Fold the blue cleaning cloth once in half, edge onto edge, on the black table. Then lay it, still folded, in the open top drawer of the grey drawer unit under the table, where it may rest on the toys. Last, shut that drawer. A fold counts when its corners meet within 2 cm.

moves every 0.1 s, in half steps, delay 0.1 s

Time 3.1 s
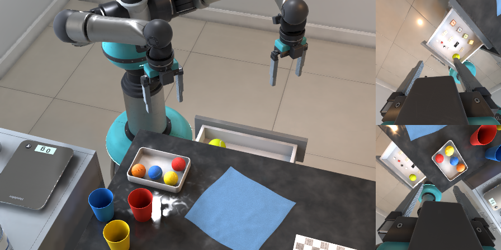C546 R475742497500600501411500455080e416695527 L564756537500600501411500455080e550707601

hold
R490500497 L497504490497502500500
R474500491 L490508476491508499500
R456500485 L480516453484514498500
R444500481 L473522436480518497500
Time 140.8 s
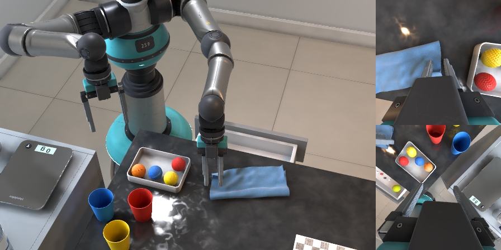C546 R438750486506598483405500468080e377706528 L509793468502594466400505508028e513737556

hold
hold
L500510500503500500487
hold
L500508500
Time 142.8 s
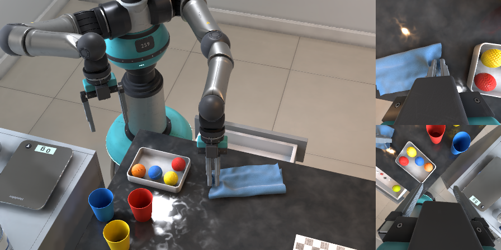C546 R438750486506598483405500468080e377706528 L509793468502594466400505508009e513737556

L500502503
L502500501
L500496500
L500492500
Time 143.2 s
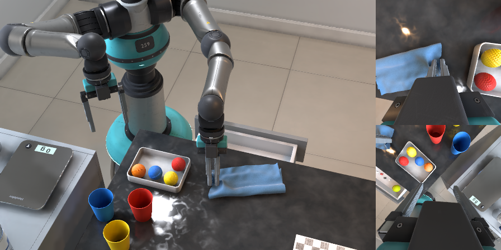C546 R438750486506598483405500468080e377706528 L509793468502594466400506508009e513737556

L500486500
L500478500
L500476500
L499484502
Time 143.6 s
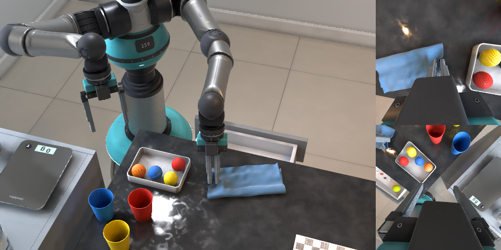C546 R438750486506598483405500468080e377706528 L509790468502594466400505508008e512736556

hold
hold
hold
L498510496
L498518493
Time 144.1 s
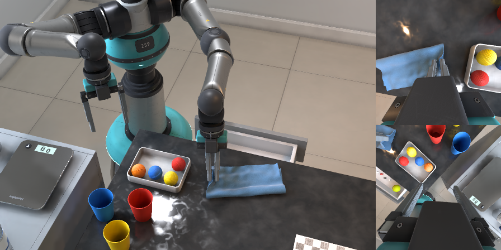C546 R438750486506598483405500468080e377706528 L509788469502594466400505508008e512735556

L495520494
L497514498500500500523
L496506499
L497500500
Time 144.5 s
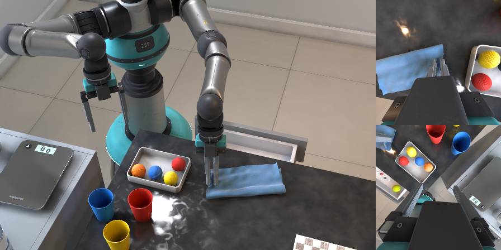C546 R438750486506598483405500468080e377706528 L508792468502594467400505508012e510737555

L496492502
L498484503
L496478505
L497480508
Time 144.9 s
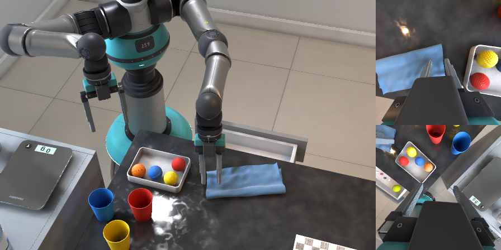C546 R438750486506598483405500468080e377706528 L507790468502594466400505508031e511736555

hold
L502496501
hold
hold
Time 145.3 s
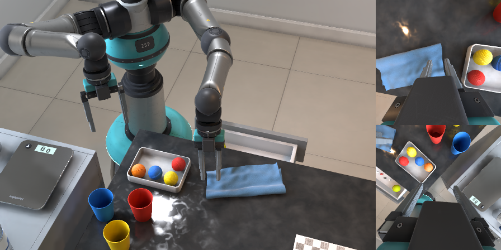C546 R438750486506598483405500468080e377706528 L507787469502594466400505508031e513734556

L512496504499498502500
L530490507499496502497
L553484512498494503500
L567482517496492505500
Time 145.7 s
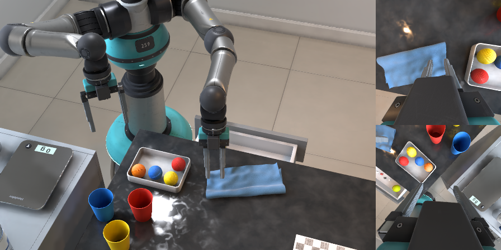C546 R438750486506598483405500468080e377706528 L511786470502594466400504506028e515734557

L582484520496490505500
L585490520496490505500
L585496520498490506500e538496526
L583502521498490506500
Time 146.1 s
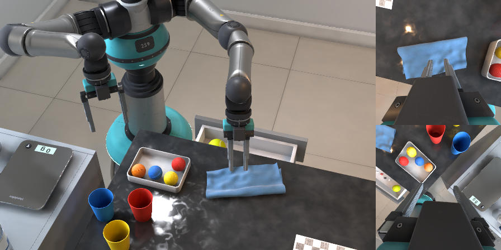C546 R438750486506598483405500468080e377706528 L528783474501593463400501499028e526734563

L580502519498490503500
L576504518498490503500
L565510516496492502500
L555516513
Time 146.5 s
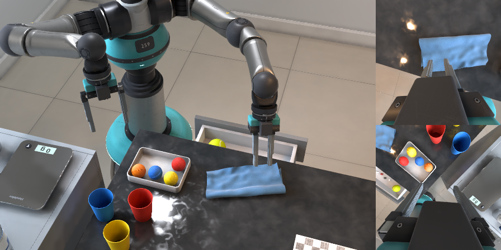C546 R438750486506598483405500468080e377706528 L545784478501592462400497492028e532734567

L543518509497498500500
L530518507
L516512505500498500500
hold
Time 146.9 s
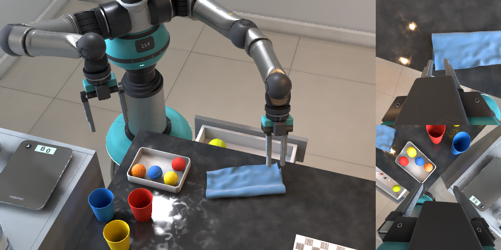C546 R438750486506598483405500468080e377706528 L554788480501592460401497490028e535737569

hold
hold
L502500501500500500493
L502504511
L502508521
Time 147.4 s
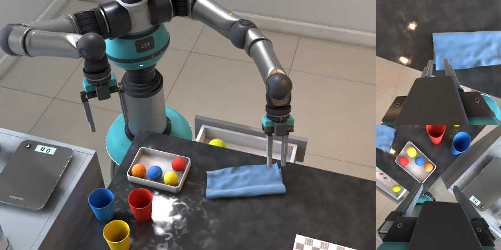C546 R438750486506598483405500468080e377706528 L554788480501592460401497490028e535737569

L502512524
L500514517
L500516510
L501516506
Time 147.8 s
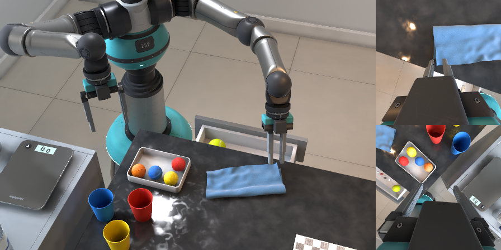C546 R438750486506598483405500468080e377706528 L554790484501592460401497490021e541738574

L500512500
L500508500
hold
L500504500500500500490
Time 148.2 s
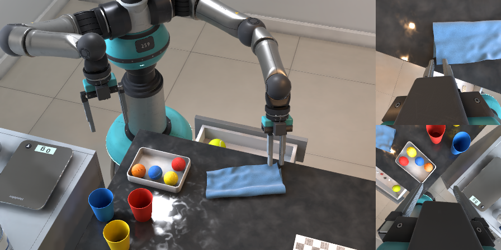C546 R438750486506598483405500468080e377706528 L554792485501592460401497490021e542740575

hold
hold
hold
L500502500
L500504500
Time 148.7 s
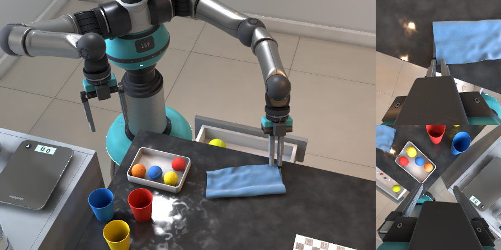C546 R438750486506598483405500468080e377706528 L554793485501592460401497490011e542740575

L500506500
hold
hold
hold
L500506500
hold
hold
hold
hold
hold
hold
L500504500
hold
hold
L500506500
hold
hold
hold
hold
hold
L500504500
hold
hold
L500506500
hold
hold
hold
hold
hold
hold
L500504500
hold
hold
hold
L500506500
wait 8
L500504500
L500504500500500500494
L500506500500500500494
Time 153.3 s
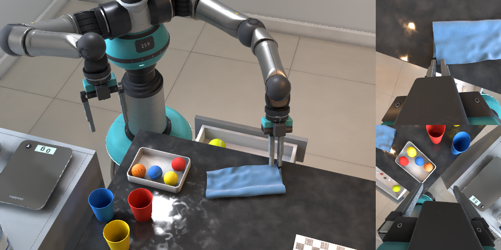C546 R438750486506598483405500468080e377706528 L554793485501592460401497490011e542740575

L500506500500500500495
L502506501
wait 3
L500504503
hold
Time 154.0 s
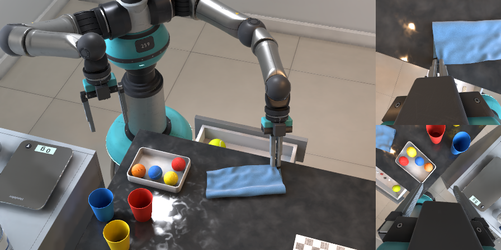C546 R438750486506598483405500468080e377706528 L554793485501591460401496490004e542740575

hold
L500506500
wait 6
L502504501
hold
hold
L500506500
hold
hold
hold
hold
hold
L500504500
hold
hold
hold
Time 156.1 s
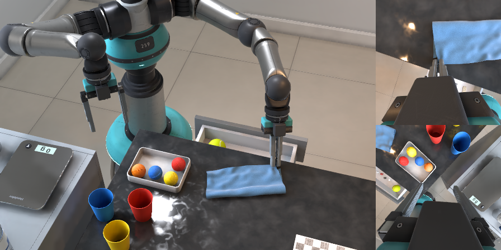C546 R438750486506598483405500468080e377706528 L554793485501592460401496490004e542740575

L500506500
hold
hold
hold
hold
hold
L502504501
hold
hold
L500506500
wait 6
L500504500
hold
hold
hold
L500506500
hold
hold
L502500501
L500496500
L501490496
L500486493
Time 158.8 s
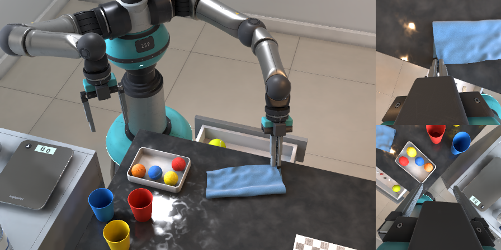C546 R438750486506598483405500468080e377706528 L554793485501592460401497490004e542740575

L501490488500500500495
L500496483
L501500481
L501502486
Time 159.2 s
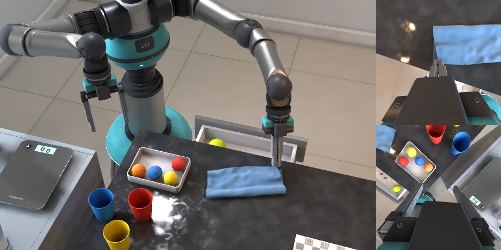C546 R438750486506598483405500468080e377706528 L555791482501592460401496490002e539739572

hold
L501502498
hold
hold
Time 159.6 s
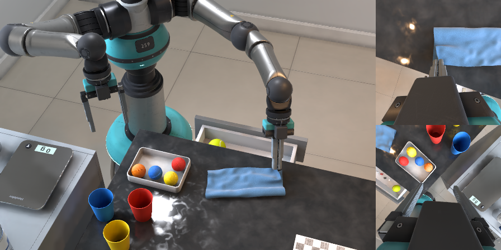C546 R438750486506598483405500468080e377706528 L555791481501592460401497490002e536739570

L502500497
L506500495
L506500495
L505500496500500500518
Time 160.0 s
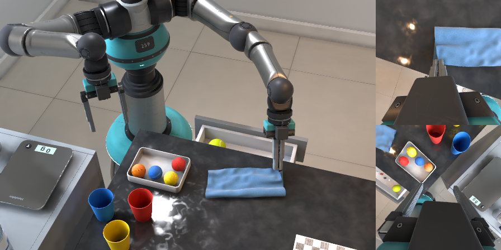C546 R438750486506598483405500468080e377706528 L555792480501592460401497490002e534739568

hold
L501500498
hold
L500498497
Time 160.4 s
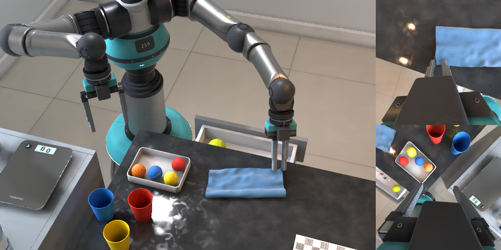C546 R438750486506598483405500468080e377706528 L556792480501592460401496490020e533739567

L498488499
L498478499500500500509
L498478493497498498500
L492486487494498495500
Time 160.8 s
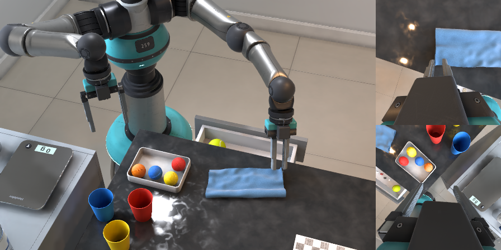C546 R438750486506598483405500468080e377706528 L556789479501592460401497490024e532738566

L495494489
L498498496
L498498499499500502500
hold
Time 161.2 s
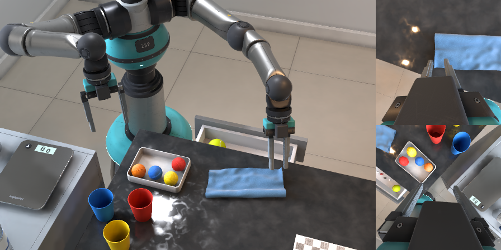C546 R438750486506598483405500468080e377706528 L555787477503590457401498489029e533737567

L500502500
L505510496494502501500
L511518495489506502500
L512524497492504501500
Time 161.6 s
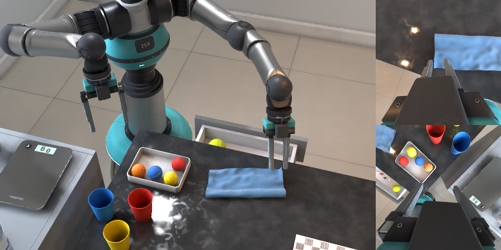C546 R438750486506598483405500468080e377706528 L555788477502590456401497490029e534738568

L505524496
L501524498
L503520500
L502516501
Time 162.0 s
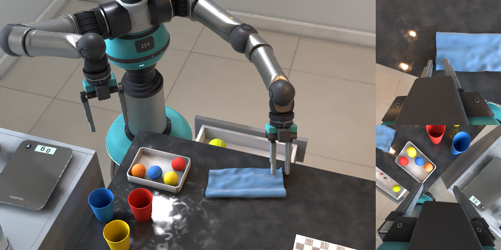C546 R438750486506598483405500468080e377706528 L557793476501588452400496492029e535742569

L500516503500500500500
L502514501
L502514501503500500491
L499512502
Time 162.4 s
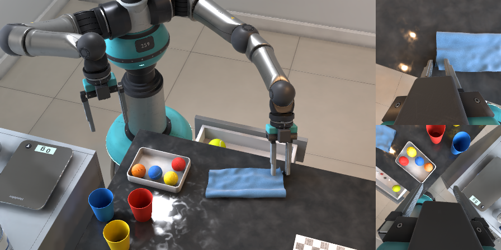C546 R438749486506598483405500468080e377706528 L557793476500587451400496492029e536742570

hold
L505512504501500498497
L503510502
hold
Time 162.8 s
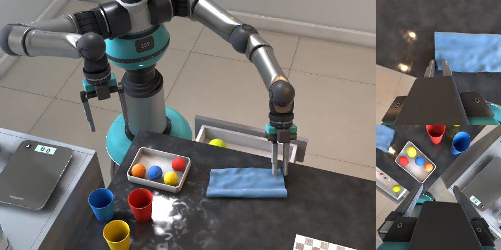C546 R438750486506598483405500468080e377706528 L556793476500587451400496492018e536742570

L502510501503500500491
hold
hold
hold
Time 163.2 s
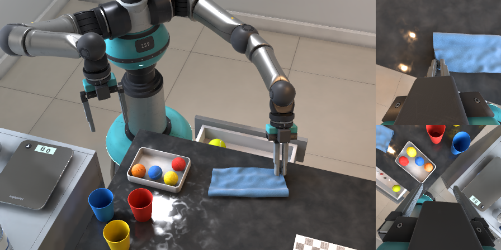C546 R438750486506598483405500468080e377706528 L557793476500587451400496492009e536742570

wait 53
L502508504
L502500504
L500490503
L497480500501498498495
L494470501
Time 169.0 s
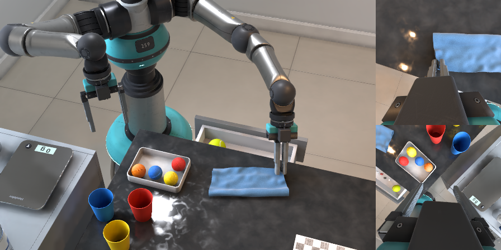C546 R438750486506598483405500468080e377706528 L557792476500587451400496492008e536742570

L493460502
L492450501
L489454502
L493466502
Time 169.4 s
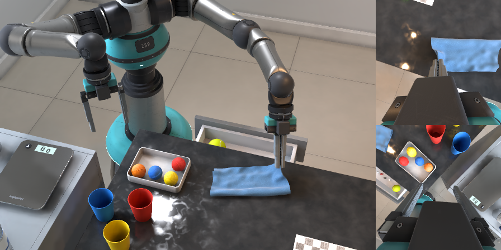C546 R438750486506598483405500468080e377706528 L555784477501587451400497491003e537738571

L497482500
hold
hold
hold
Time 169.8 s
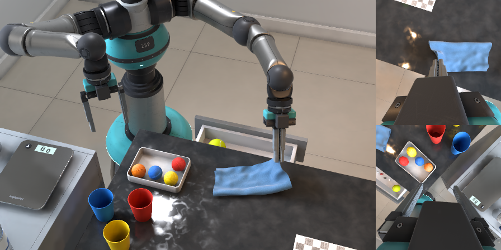C546 R438750486506598483405500468080e377706528 L554779477501587452400496491003e537735571

L493484502500502500500
L486464505
L480440507502502501500
L472424507503502500500
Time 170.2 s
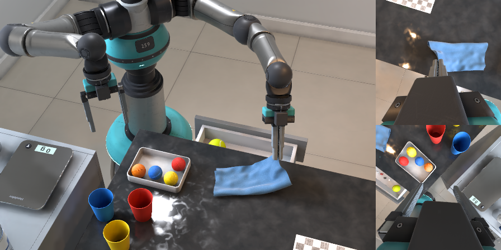C546 R438750486506598483405500468080e377706528 L553775477501587451400497492003e538734571

L467414508503504500500
L466414512503504500500
L465414517503506500500e486446499
L461410519506508499500
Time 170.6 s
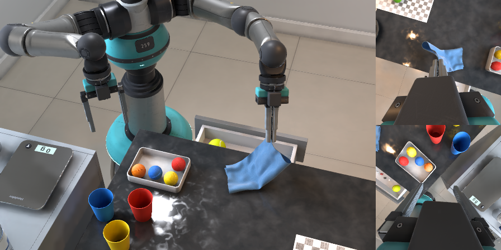C546 R438750486506598483405500468080e377706528 L547758479500588453400497494003e536725571

L459412529506508499500
L453420540506510499500
L454444560508512499500
L448470578511516498500
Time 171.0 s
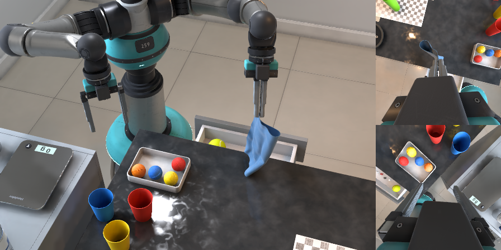C546 R438750486506598483405500468080e377706528 L538739486498590456400498500003e533714573

L449492589510516497500e551500555
L449506594508516499500e552506558
L449512594510514500500e542508551
L450516592513514499500e533508544
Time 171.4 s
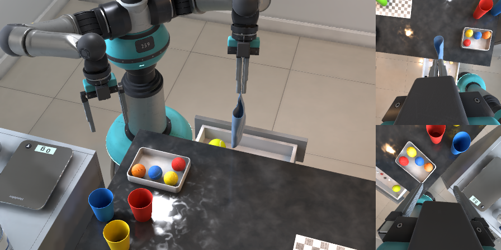C546 R438750486506598483405500468080e377706528 L527735504496592462401500511003e543713584

L452528589513516499500
L455544581511518498500
L464564563508514499500
L472582542507508500500
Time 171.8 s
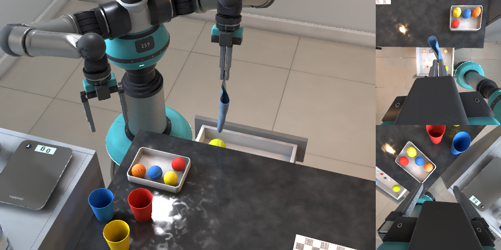C546 R438750486506598483405500468080e377706528 L517741523494595469403501522003e550716592

L483592520506506502500
L490596507
L493594502502504501500e511540508
L493596500503504500500e510538507
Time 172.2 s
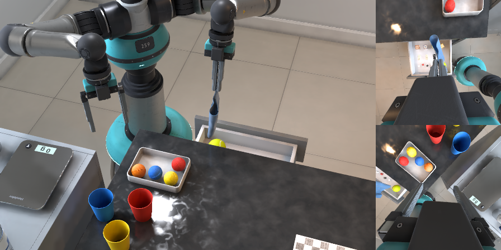C546 R438750486506598483405500468080e377706528 L512760528492596473404500527003e554726596

L494596498503504500500e508538506
L494594498503504500500
L496592499501504498500
L494586501500504500500
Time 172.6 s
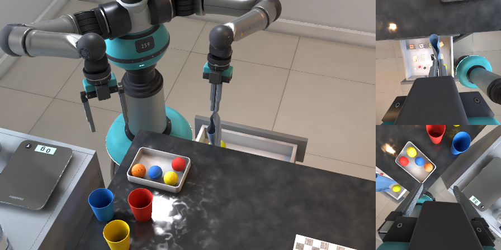C546 R438750486506598483405500468080e377706528 L511781528492597476405499530003e555734596

L497568500500502500500
L497546500503502500500
L497524500
L500508500
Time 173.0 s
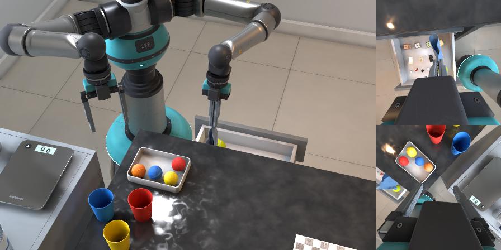C546 R438750486506598483405500468080e377706528 L510796528492597477405499532003e556741596

hold
hold
hold
hold
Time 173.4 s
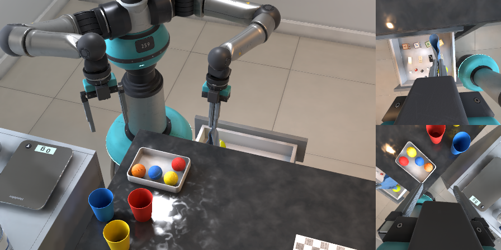C546 R438750486506598483405500468080e377706528 L510797528492597477405499532003e555742596

hold
hold
hold
hold
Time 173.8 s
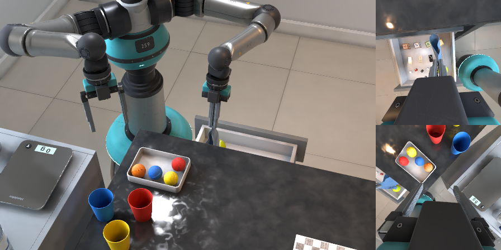C546 R438750486506598483405500468080e377706528 L510797528492597477405499532003e555742596

hold
hold
hold
hold
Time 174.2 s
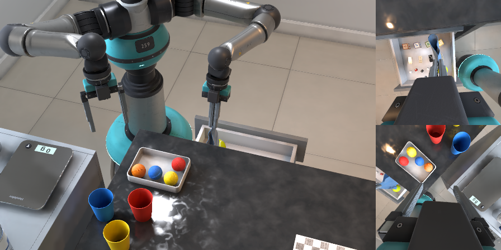C546 R438750486506598483405500468080e377706528 L510797528492597477405499532003e555742596

hold
hold
hold
hold
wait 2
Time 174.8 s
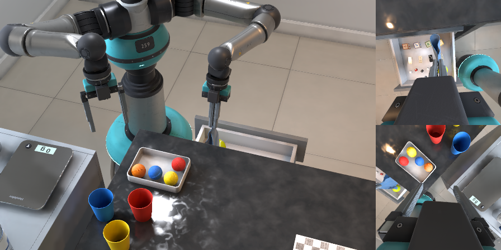C546 R438750486506598483405500468080e377706528 L510797528492597477405499532003e555742596

hold
hold
hold
hold
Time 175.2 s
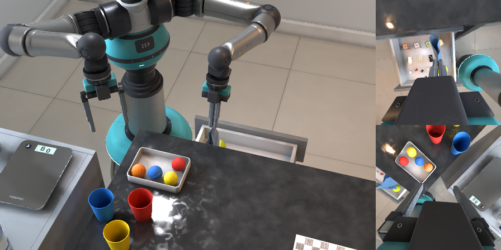C546 R438750486506598483405500468080e377706528 L510797528492597477405499532003e555742596

hold
L500500497
L502502484497500500500
L504502471
L504502464497500500500
L506504462494500501500
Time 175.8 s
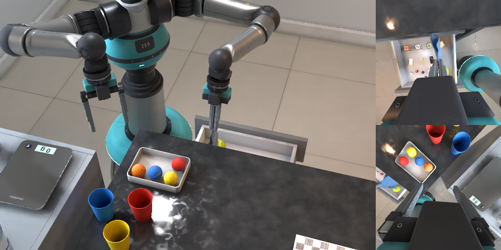C546 R438750486506598483405500468080e377706528 L511797525491597476405500532003e555742594

L508510466494500501500
L510518473494500501500
L511526485494500501500
L512530497493500502500
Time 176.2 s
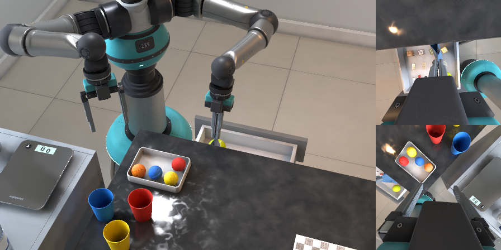C546 R438750486506598483405500468080e377706528 L512799518491596473405500532003e553744592

L519530509493500502500
L524532518493500502500
L527530520493500502500
L529532521494500501500e513508539
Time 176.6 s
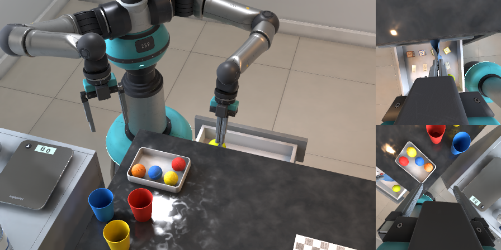C546 R438750486506598483405500468080e377706528 L516806519489594468405500532003e555748597

L533536516497500500500e511506535
L541538512497498500500
L546544509
L546546509500498500500
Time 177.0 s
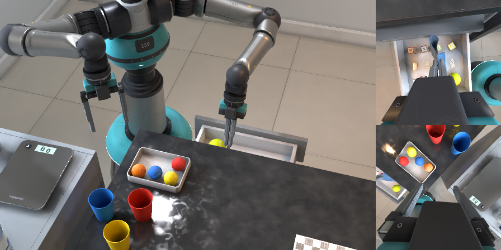C546 R438750486506598483405500468080e377706528 L523814523489593465405500532003e558750605

L549546508
L549544508500496500500
L547546507
L548546505
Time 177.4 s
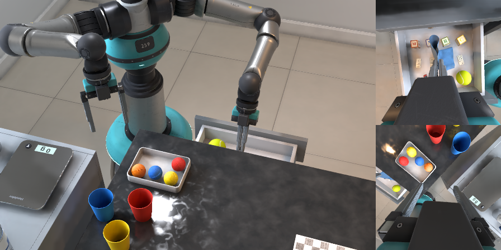C546 R438750486506598483405500468080e377706528 L534823525489593465405500530003e558753609

L550542502501498498500
L550540499501496498500
L548540495
L548538493501498498500
